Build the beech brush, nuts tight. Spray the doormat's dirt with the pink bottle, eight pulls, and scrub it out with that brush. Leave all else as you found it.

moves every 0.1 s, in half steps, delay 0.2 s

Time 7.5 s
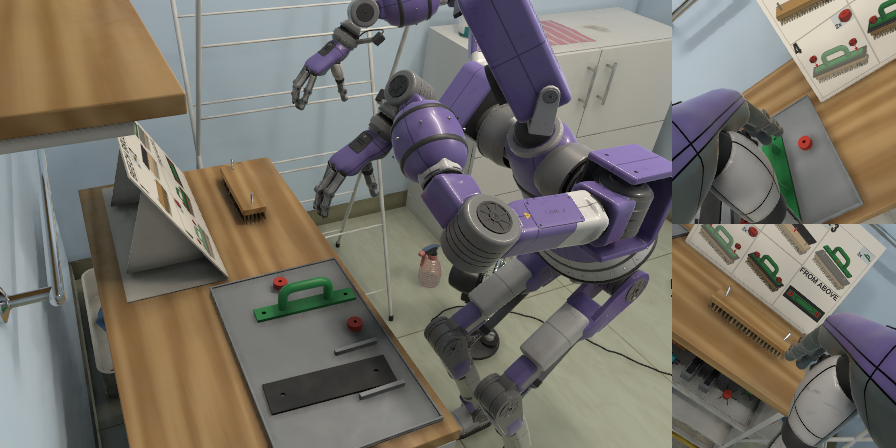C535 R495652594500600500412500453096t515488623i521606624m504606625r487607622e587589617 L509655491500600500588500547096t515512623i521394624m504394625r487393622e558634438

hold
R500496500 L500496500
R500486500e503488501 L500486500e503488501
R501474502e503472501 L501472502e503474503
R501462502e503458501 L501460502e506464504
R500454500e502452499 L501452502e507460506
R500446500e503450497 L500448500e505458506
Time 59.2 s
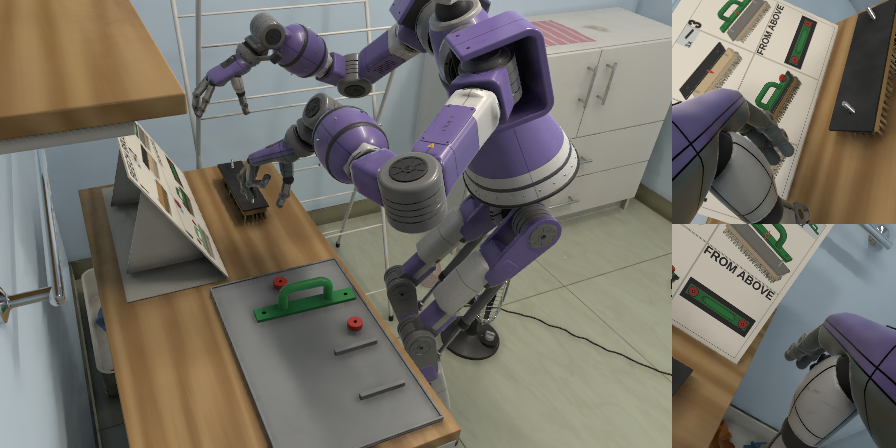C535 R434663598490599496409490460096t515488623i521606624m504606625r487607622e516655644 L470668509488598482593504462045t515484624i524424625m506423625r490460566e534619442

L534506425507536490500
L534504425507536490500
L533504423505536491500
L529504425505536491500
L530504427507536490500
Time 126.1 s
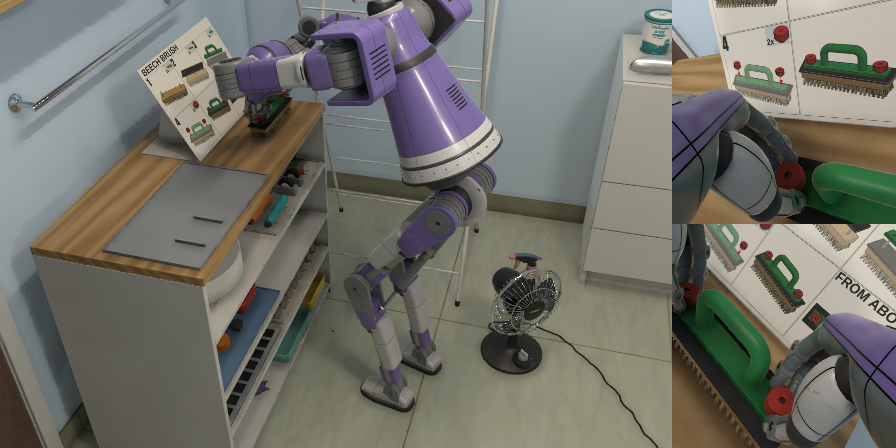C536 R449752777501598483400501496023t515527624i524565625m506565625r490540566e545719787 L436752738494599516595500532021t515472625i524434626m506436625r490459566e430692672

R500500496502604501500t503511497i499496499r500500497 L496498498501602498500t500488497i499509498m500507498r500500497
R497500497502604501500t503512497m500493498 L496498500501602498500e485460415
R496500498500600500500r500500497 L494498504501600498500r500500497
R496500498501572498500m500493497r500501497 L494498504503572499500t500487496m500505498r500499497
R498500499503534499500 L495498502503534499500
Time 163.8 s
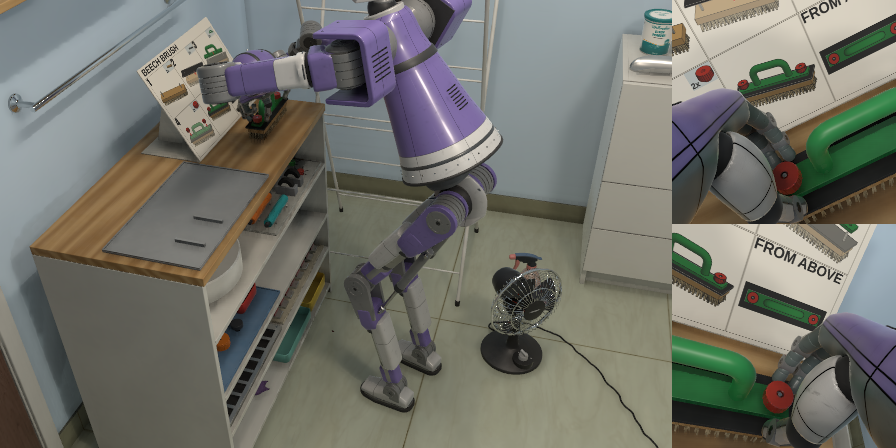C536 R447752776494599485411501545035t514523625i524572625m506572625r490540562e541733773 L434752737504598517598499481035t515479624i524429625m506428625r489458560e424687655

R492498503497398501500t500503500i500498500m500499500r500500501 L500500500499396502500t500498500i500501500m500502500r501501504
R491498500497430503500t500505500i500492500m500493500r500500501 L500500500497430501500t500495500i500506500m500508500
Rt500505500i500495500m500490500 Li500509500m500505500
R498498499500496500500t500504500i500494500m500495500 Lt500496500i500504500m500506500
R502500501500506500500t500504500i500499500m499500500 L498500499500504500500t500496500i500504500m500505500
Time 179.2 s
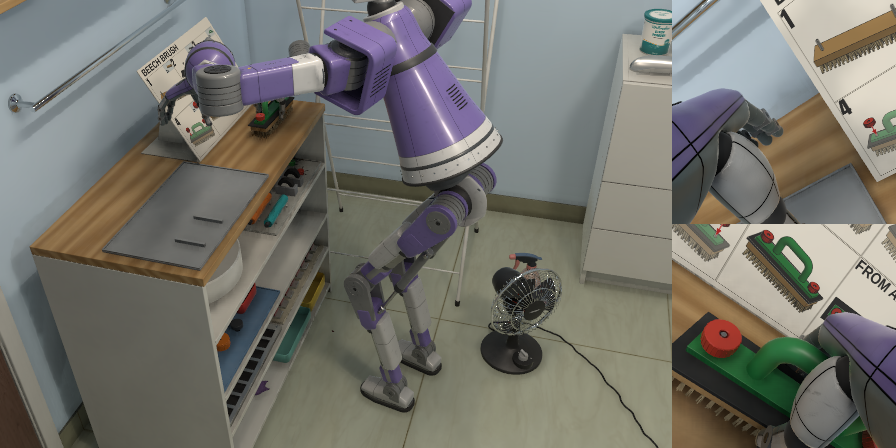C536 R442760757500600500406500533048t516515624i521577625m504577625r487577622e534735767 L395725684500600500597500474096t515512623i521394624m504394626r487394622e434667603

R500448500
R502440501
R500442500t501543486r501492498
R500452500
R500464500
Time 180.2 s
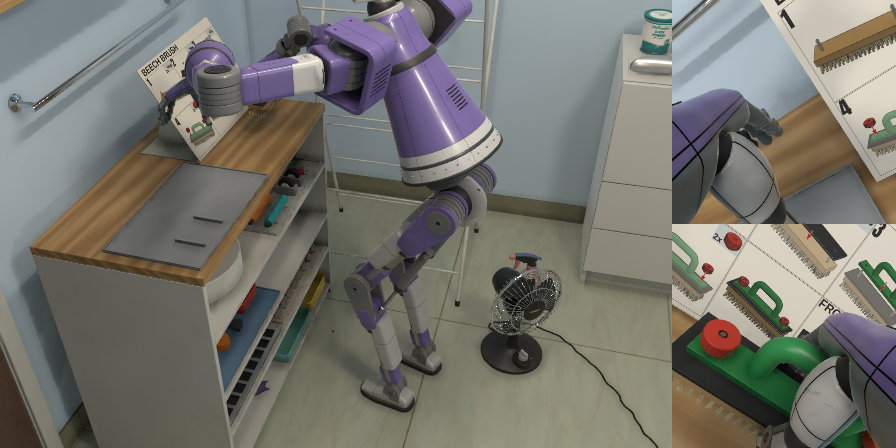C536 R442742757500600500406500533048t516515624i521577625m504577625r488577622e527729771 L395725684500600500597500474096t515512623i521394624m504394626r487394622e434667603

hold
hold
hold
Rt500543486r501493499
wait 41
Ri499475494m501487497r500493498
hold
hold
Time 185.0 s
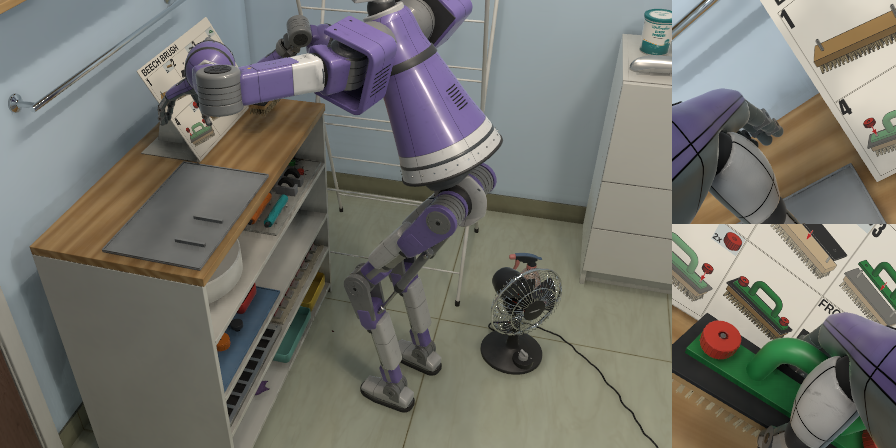C536 R442742757500600500406500533048t515515624i522577625m504577625r488577622e527729771 L395725684500600500597500474096t515512623i521394624m504394626r487394622e434667603

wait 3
B500500501
B500501504
B501502508
B501502513
B501503517
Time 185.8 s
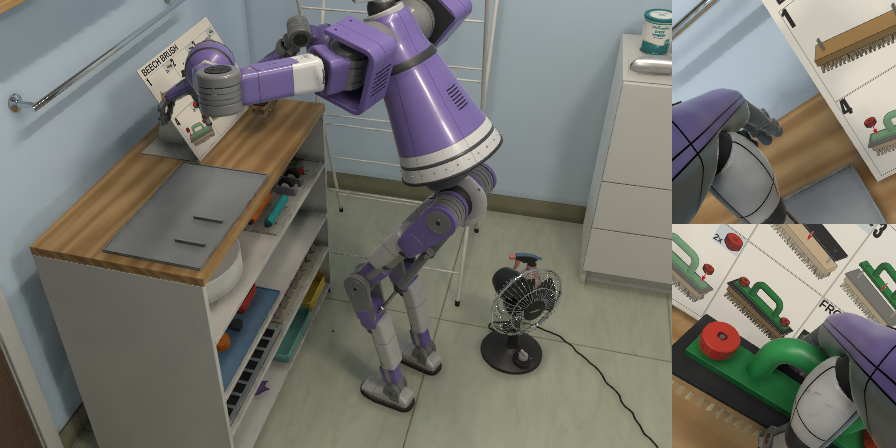C536 R441742756500600500405500533048t515515624i521577625m505578625r488578621e526729770 L395725683500600500597500475096t515512623i521394624m504394626r487394622e435667602

B502504521
B503504526
B503505530
B503506534
B503507538
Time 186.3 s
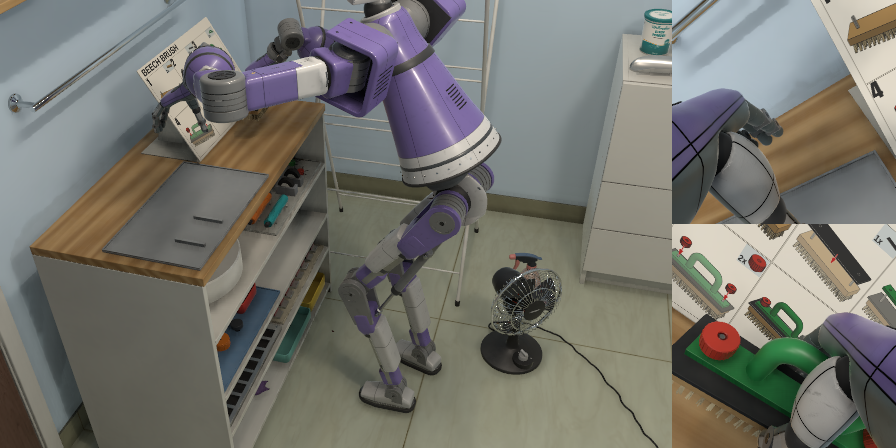C536 R435742748500600500404500527048t515515624i521577625m505578625r488578621e519729769 L393725672500600500598500481096t515512623i521394624m504394626r487394622e438667595

B503507542
B504508547
B505509550
B505509553
B505510557
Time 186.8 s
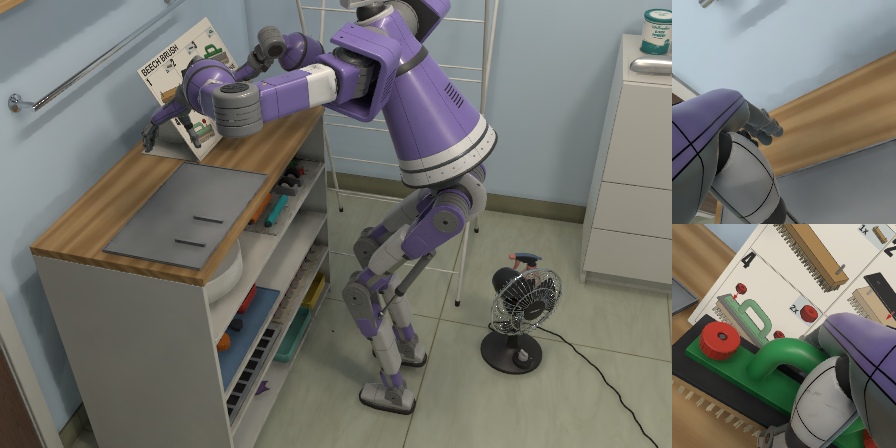C536 R422742730500600500401500512048t515515624i521577625m505578625r488578621e502729762 L392725649500600500600500496096t515512623i521394624m504394626r487394622e447667579

B505510560
B505511565
B505512567
B506513570
B506513573
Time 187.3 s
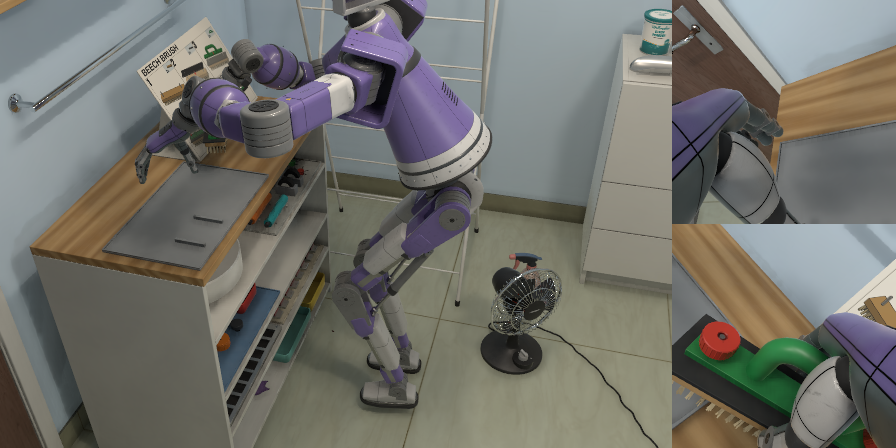C536 R408742701500600500400500491048t515515624i521577625m505578625r488578621e480729749 L395725615500600500599500517096t515512623i521394624m504394626r487394622e464667558

B506513576
B506513578
B507514579
B507514582
B507515584
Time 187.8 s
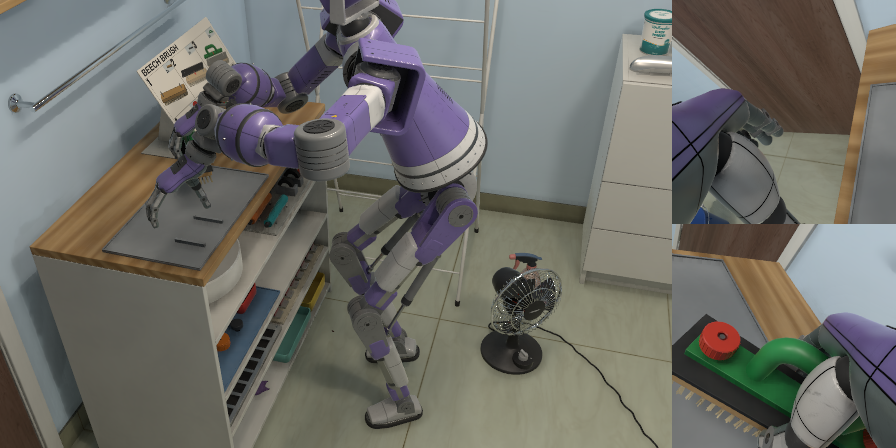C536 R400742656500600500407500462048t515515624i521577625m505578625r488578621e452729720 L413725570500600500589500545096t515512623i521394624m504394626r487394622e499667534

B507515584
B507515587
B507516589
B507516590
B507516589
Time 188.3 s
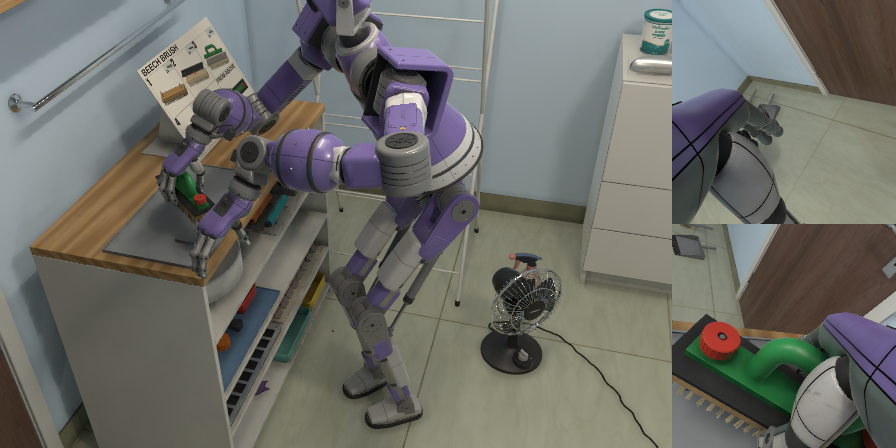C536 R404742614500600500421500438048t515515624i521577625m505578625r488578621e438729693 L440725535500600500574500568096t515512623i521394624m504394626r487394622e529667525

Rt503543486m500486496r501493499 B507516591
B507516589
B507516592
B507516590
B507516590
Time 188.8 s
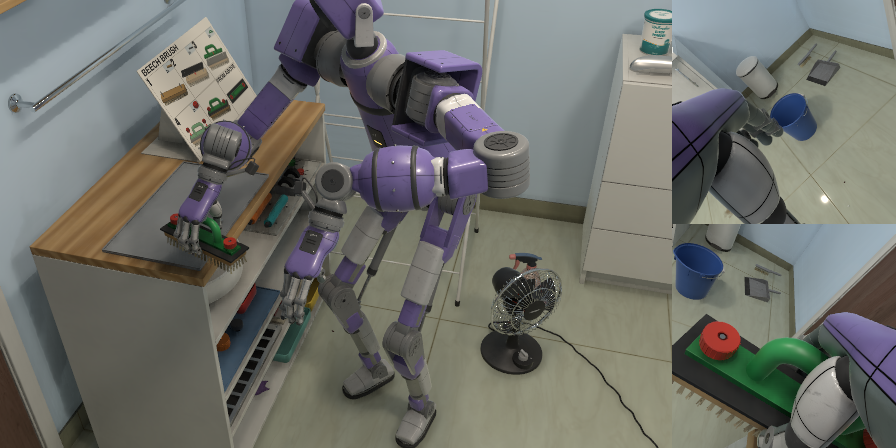C536 R424742567500600500446500416048t515515624i521577625m505578625r488578621e431729653 L484725504500600500548500588096t515512623i521394624m504394626r488394622e572667523

B507516590
B507516591
B507515590
B507515587
B507515585
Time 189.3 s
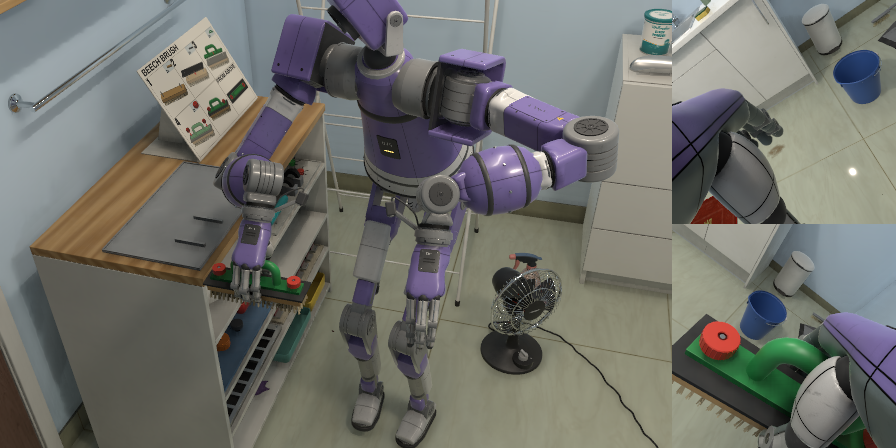C536 R459742530500600500476500403048t515515624i521577625m504578625r488578622e437729613 L535725490500600500517500599096t515512623i521394624m504394626r488394622e612667536

B507515584
B507514583
B507514580
B506514578
B506513576
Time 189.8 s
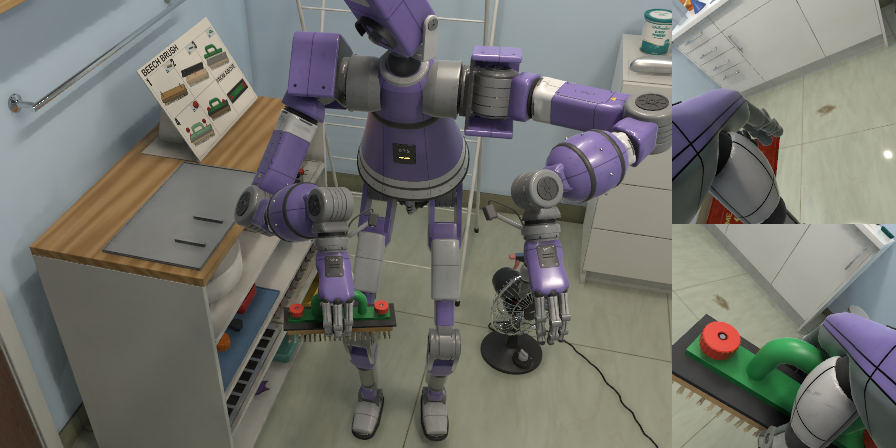C536 R505742505500600500510500400048t515515624i521577625m504578625r488578622e458729573 L591725493500600500482500598096t515512623i521394624m504394626r488394622e650667565

B506513574
B506513573
B506512567
B505511564
B505510562
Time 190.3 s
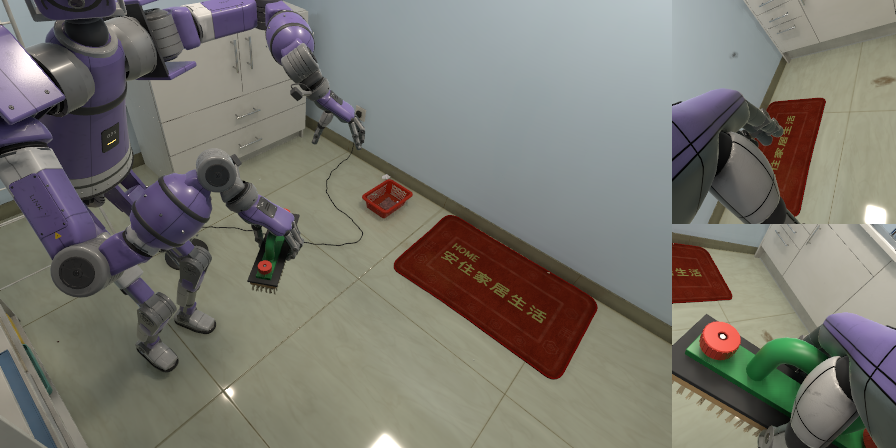C544 R478654400500600500599500487048t515515624i521577625m504578625r488578622e397642369 L509638481500600500400500505096t515512623i521394624m504394626r488394622e454579552

B505510559
B505510556
B504509551
Rt504543486i498474493r500493499 B504508548
B504508544
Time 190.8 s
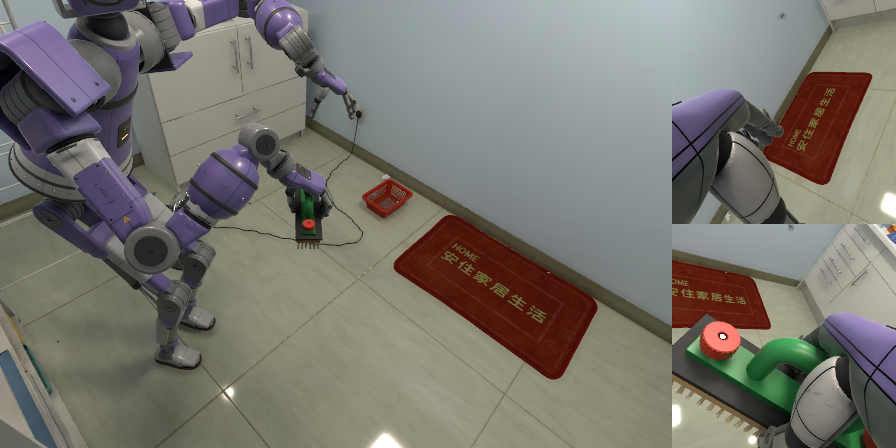C544 R492654431500600500600500509048t515515624i521577625m504578625r488578622e420642383 L505638517500600500401500483096t515512623i521394624m504394626r488394622e436579574

B504507541
B503506537
B503505532
B503505528
B502504523
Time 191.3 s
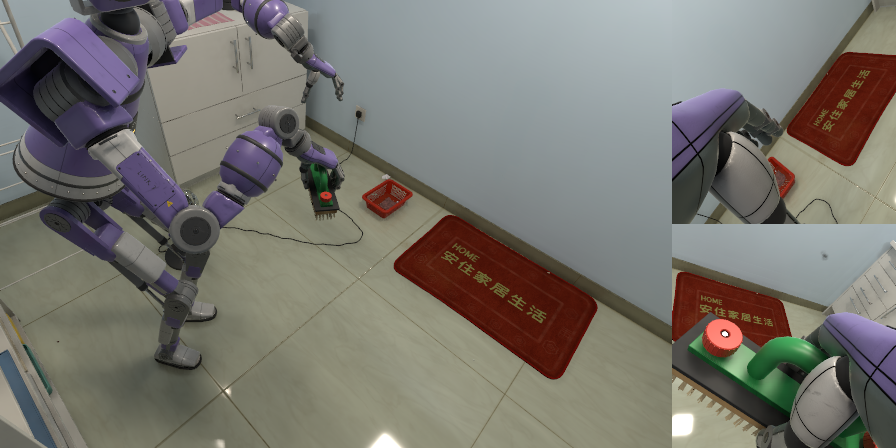C544 R499654455500600500597500524048t516515624i519577625m504577625r487577622e435642396 L498638541500600500405500468096t515512623i521394624m504394626r488394622e420579587

B502503519
B501503514
B501502511
Rt501543486 B500501506
hold
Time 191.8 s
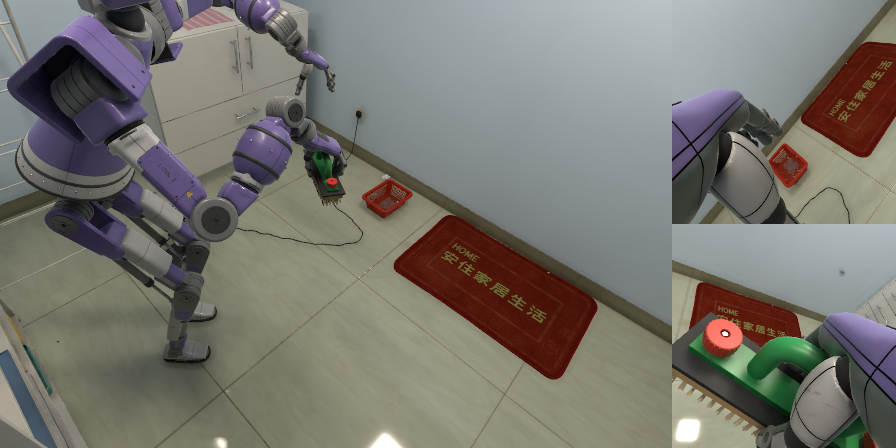C544 R500654467500600500595500532048t516515624i519577625m504577625r487577622e442642403 L492638553500600500408500460096t515512623i521394624m504394626r488394622e411579592

hold
hold
hold
hold
hold
hold
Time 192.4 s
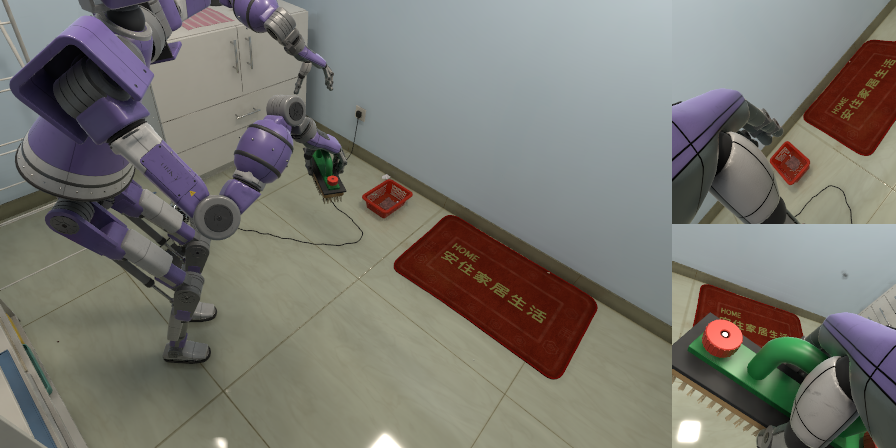C544 R500654469500600500594500533048t516515624i519577625m504577625r487577622e442642404 L491638555500600500409500459096t515512623i521394624m504394626r488394622e410579593

hold
hold
Rt500543486i501475494m501486496
hold
hold
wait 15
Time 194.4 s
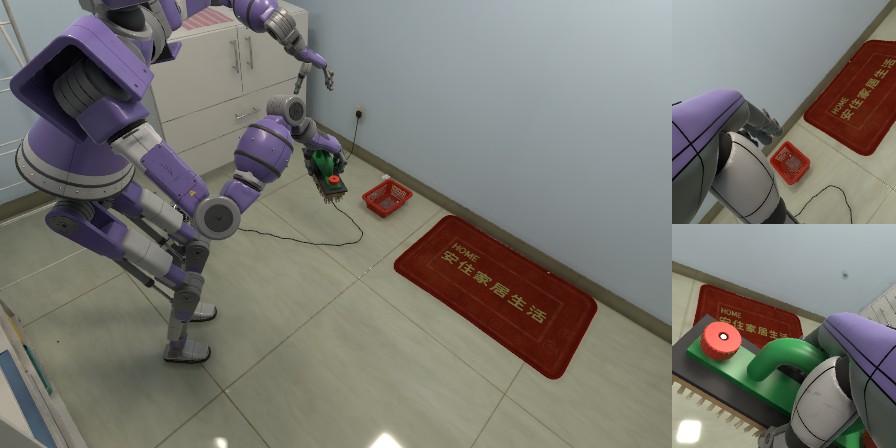C544 R500654469500600500594500533048t515515624i521577625m505577625r488578622e442642404 L491638555500600500409500459096t515512623i521394624m504394626r488394622e410579593

hold
hold
Rt503543486
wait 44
Rt504543486r500494500
hold
hold
Rr500493499
L500500500500504500500
L500500500500530500500
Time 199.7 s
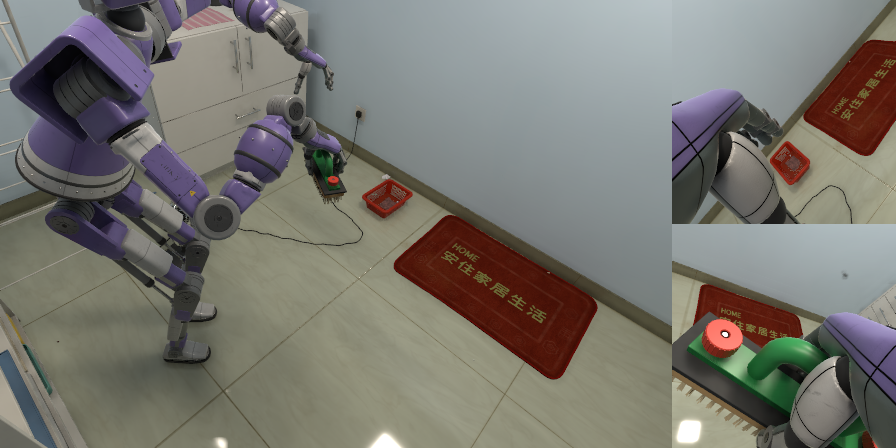C544 R500654469500600500594500533048t516515624i521577625m505577625r488577622e442642404 L491638555500600500409500459096t515512623i521394624m504394626r488394622e410579593

L500500500500558500500
L498500502500572500500
L498500502500574500500
L500500500498574500500
L500498500498568498500
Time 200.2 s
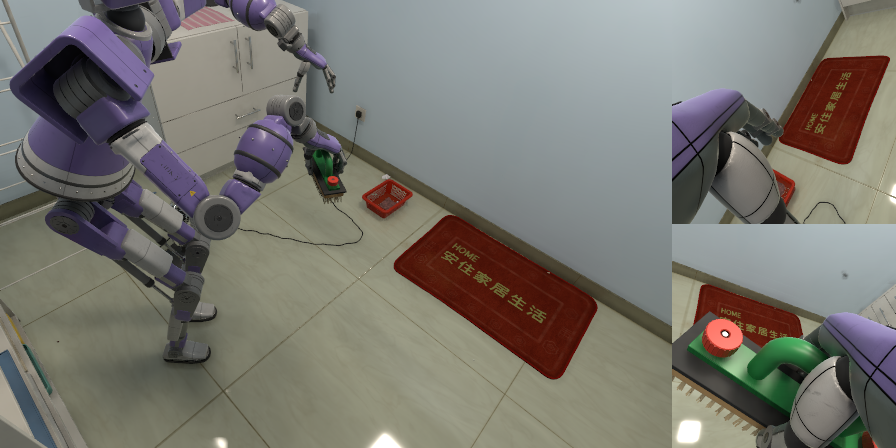C544 R500654469500600500594500533048t516515624i521577625m505577625r487577622e442642404 L491638555499600501400500492096t515512623i521394624m504394626r488394622e404581595

L500498502498544498500
Rt501543486 L500498500500518498500
hold
L500500500
hold
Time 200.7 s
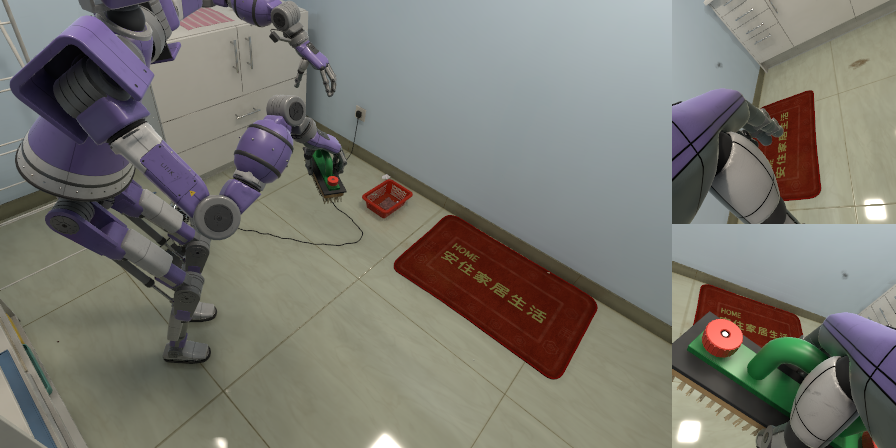C544 R500654469500600500594500533048t516515624i521577625m505577625r487577622e442642404 L491638555500600500407500538096t515512623i521394624m504394626r488394622e401582596

hold
L500500500
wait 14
Rt500543486r501493499
hold
hold
hold
hold
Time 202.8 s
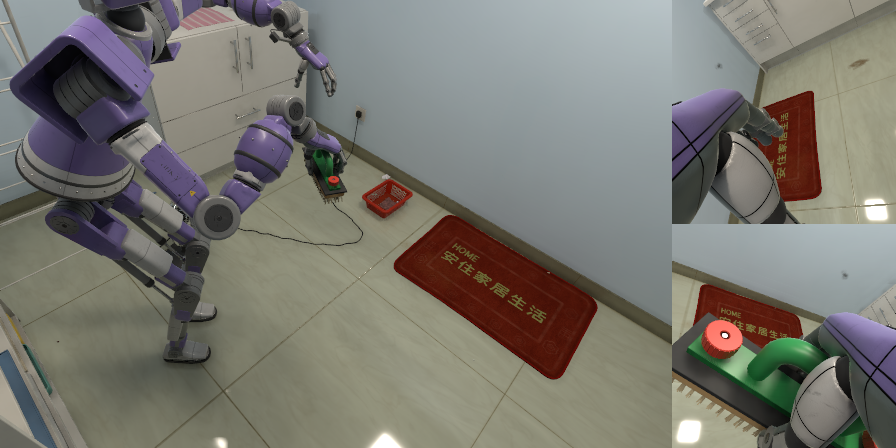C544 R500654469500600500594500533048t515515624i521577625m505577625r488577622e442642404 L491638555500600500407500538096t515512623i521394624m504394626r488394622e402582595

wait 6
L500500500500466500500
L500500500500432502500e508490499
L500500498500412500500
L500498500500406500500
L500500500500398500500
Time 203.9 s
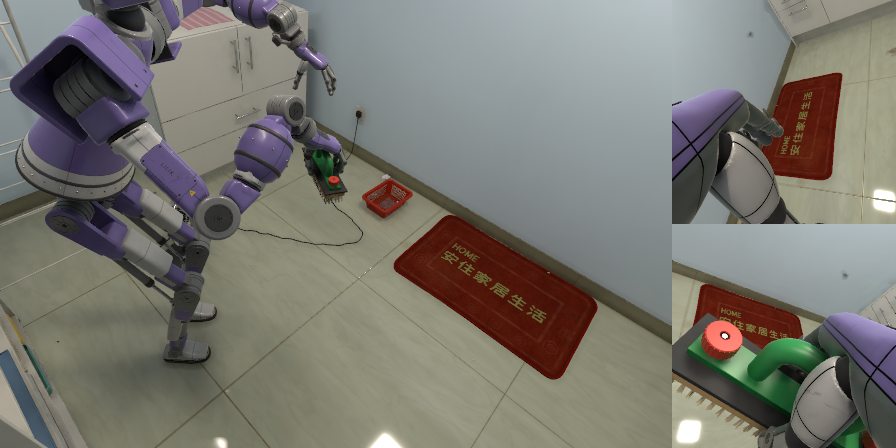C544 R500654469500600500594500533048t515515624i521577625m505577625r488577622e442642404 L491638555499600500400499508096t515512623i521394624m504394626r488394621e402581595

L502500500502398500500e580482470
L502500498502398500500
L500498500502400500500
L498500500502422502500
L500500500502462502500
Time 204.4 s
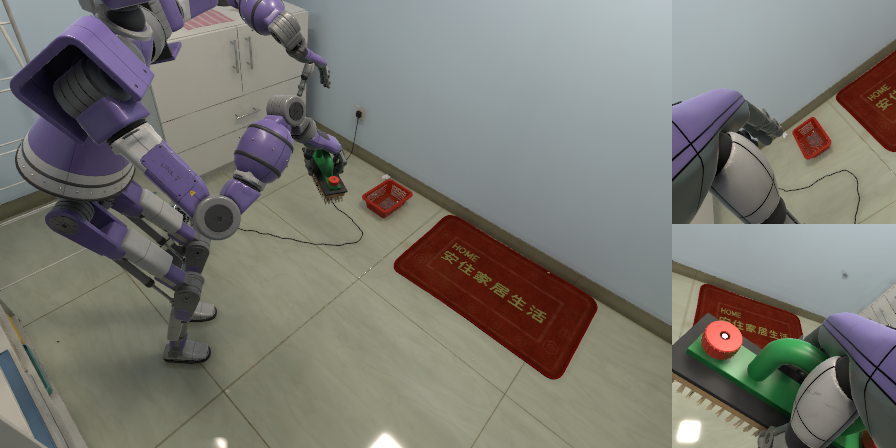C544 R500654469500600500594500533048t515515624i521577625m505577625r488577622e442642404 L491638555500600499432500427096t515512623i521394624m504394626r488394621e417578590

hold
L498500500
Rt503543486r500492498
L500500498500500500500
hold
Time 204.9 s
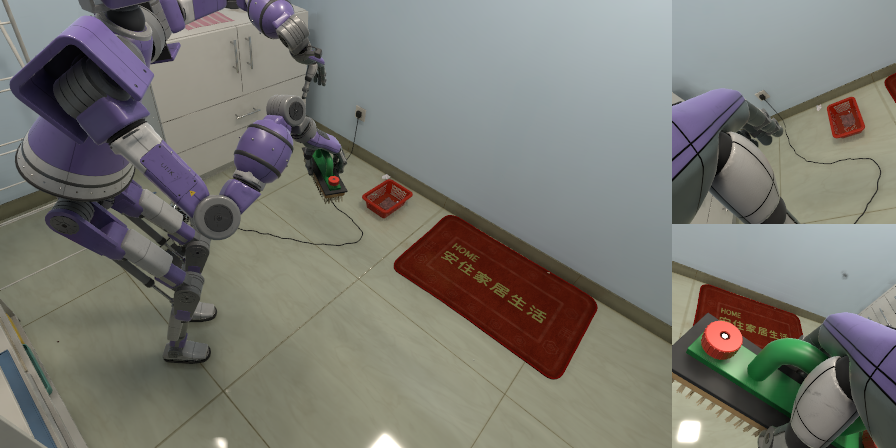C544 R500654469500600500594500533048t515515624i521577625m505577625r488577622e442642404 L491638555500600500453500412096t515512623i521394624m504394626r488394621e426578585

hold
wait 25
L498500500500542500500e467496518
L498500500500586500500
L496500502500608500500
L498498502500608500500
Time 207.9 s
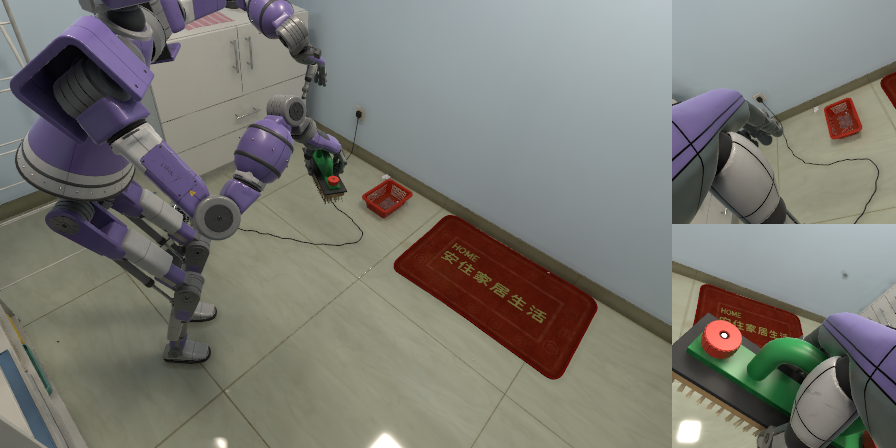C544 R500654469500600500594500533048t515514624i521577625m505577625r488577622e442642404 L491638555500600500444500417096t515512623i521394624m504394626r488394621e424577586

L500498500500604498500
Rt501543486r501493499 L500500500498602498500e439506520
L500500502498596498500
L500498502498590498500
L500500502498584500500
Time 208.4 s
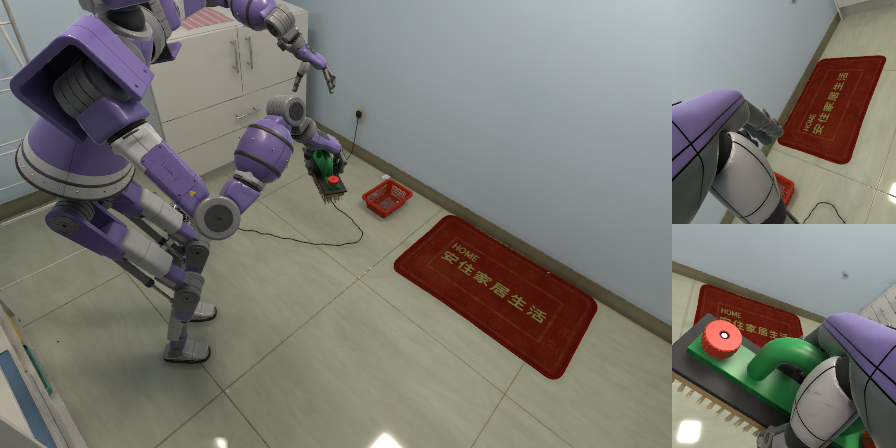C544 R500654469500600500594500533048t515514624i521577625m505577625r488577622e442642404 L491638555499600501400499506096t515512623i521394624m504394626r488394621e402581595

L502498502498584500500
L502498500498584498500
L500500500498590498500
L500500500500600500500e569498477
L502498500500580500500
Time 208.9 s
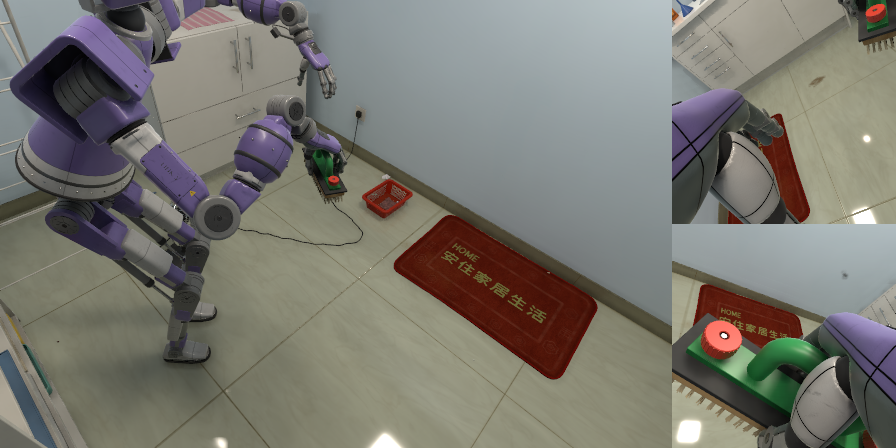C544 R500654469500600500594500533048t515515624i521577625m505577625r488577622e442642404 L491638555500600500426500568096t515512623i521394624m504394626r488394621e405581595

L502498498500540500500
hold
L498500500500500500500
hold
hold
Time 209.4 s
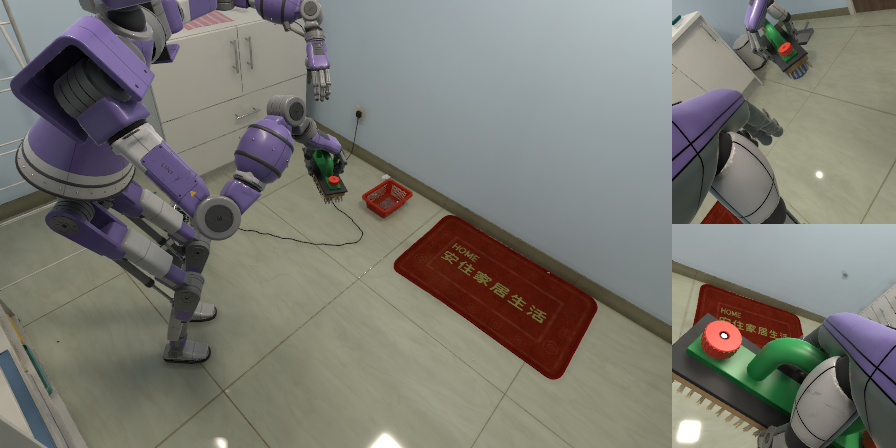C544 R500654469500600500594500533048t515515624i521577625m505577625r488577622e442642404 L491638555500600500471500596096t515512623i521394624m504394626r488394621e416582591

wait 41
Rt503543486r500493499
hold
hold
hold
hold
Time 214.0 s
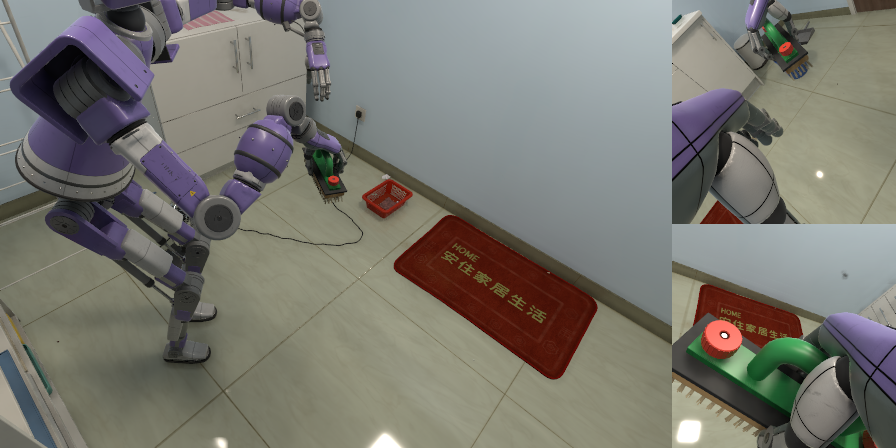C544 R500654469500600500594500533048t515515624i521577625m505577625r488577622e442642404 L491638555500600500471500596096t515512623i521394624m504394626r488394621e416582591

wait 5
L500500502500458500500
L500500502500414500500
L496498500500402500500
L498498498500410498500
L500500498500416498500e467492510
L500500498500416500500
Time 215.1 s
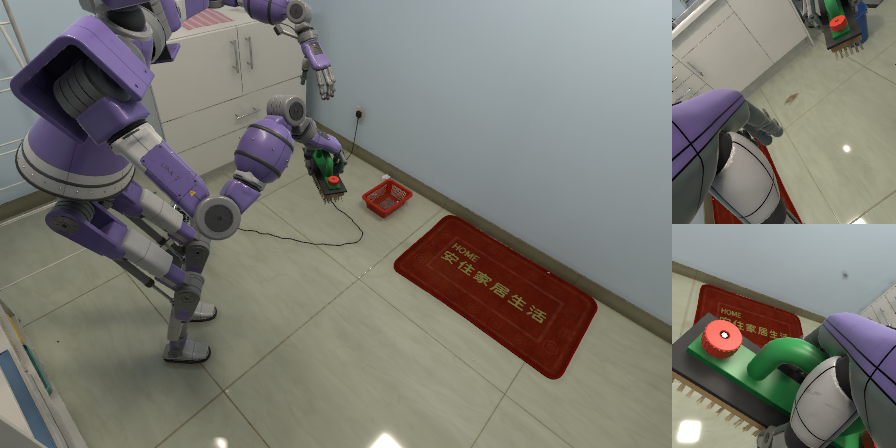C544 R500654469500600500594500533048t515515624i521577625m505577625r488577622e442642404 L491638555499600500431499572096t515512623i521394624m504394626r488394621e406582594

L500498498500416500500
L500500500500410498500
L502500500500406498500
L502500500500398498500
L502500500500394500500
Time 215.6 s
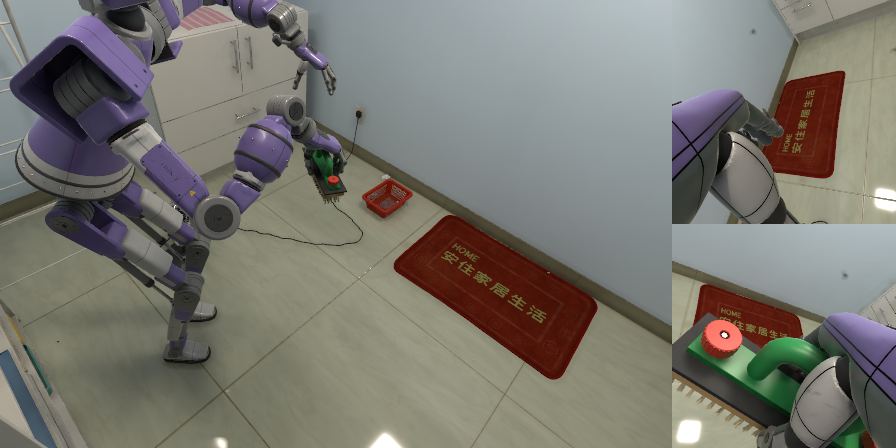C544 R500654469500600500594500533048t515515624i521577625m505577625r488577622e442642404 L491638555499600500400499504096t515512623i521394624m504394626r488394621e403580595

L500500500500392500500
L500500500502392502500e593486455
L500500500502390502500e598484443
L500500500502392502500
L498502498500390504500e580486438
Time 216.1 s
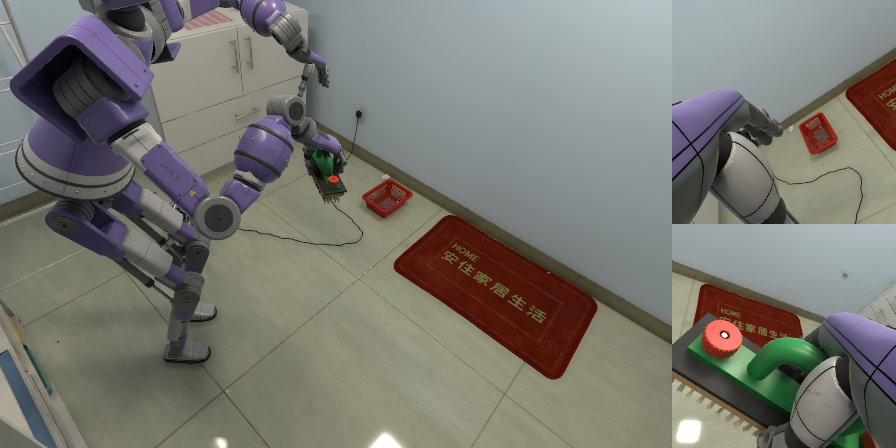C544 R500654469500600500594500533048t515515624i521577625m505577625r488577622e442642404 L491638555501600499439500421096t515512623i521394624m504394626r488394621e422578588

L498500498500392504500e568458435
L498500498502420502500e548458448
L500498500502460500500
L498500500500490502500
hold
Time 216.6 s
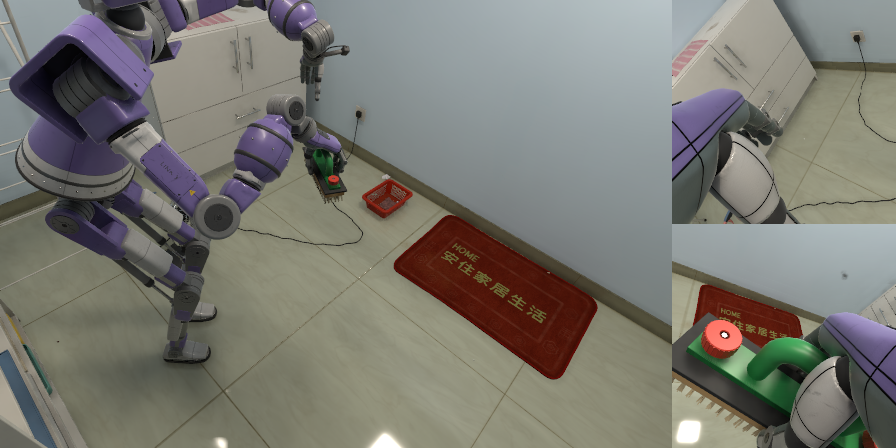C544 R500654469500600500594500533048t515515624i521577625m505577625r488577622e442642404 L491638555500600500525500403096t515512623i521394624m504394626r488394621e440571573

hold
Rt501543486 L500502500500500500500
hold
hold
hold
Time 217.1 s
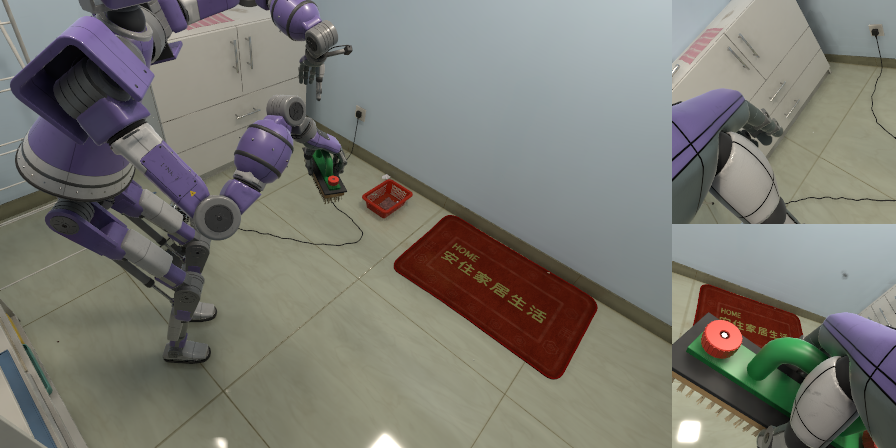C544 R500654469500600500594500533048t515515624i521577625m505577625r488577622e443642404 L491638555500600500529500404096t515512623i521394624m504394626r488394621e440571572

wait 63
L500498500500546500500
L500500500500590500500e453486541
L498498500500614500500
L498500500500612500500
L500502500498612500500e412508560
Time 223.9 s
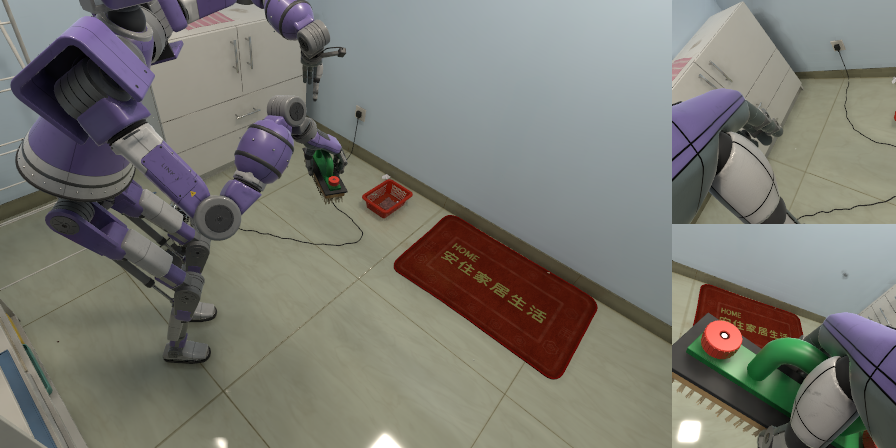C544 R500654469500600500594500533048t515515624i521577625m505577625r488577622e442642404 L491638555500600500498500400096t515512623i521394624m504394626r488394621e436570576

L500500500498614500500
L498498500498612498500
L498498500498612498500
L500498502500602498500e428520525
L500500502498592498500
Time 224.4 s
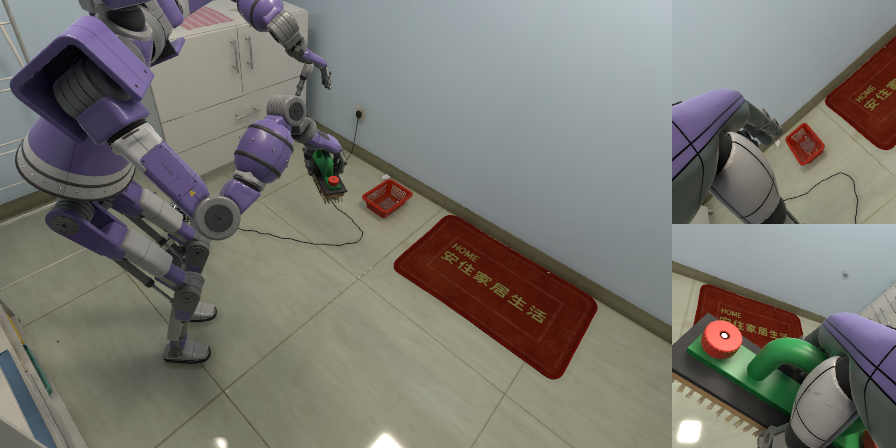C544 R500654469500600500594500533048t515515624i521577625m505577625r488577622e442642404 L491638555499600500409499459096t515512623i521394624m504394626r488394621e409575593

L500500502498586500500
L500500502498584500500
L502498502498580500500
L502492502495562492500
L500482502489532485500
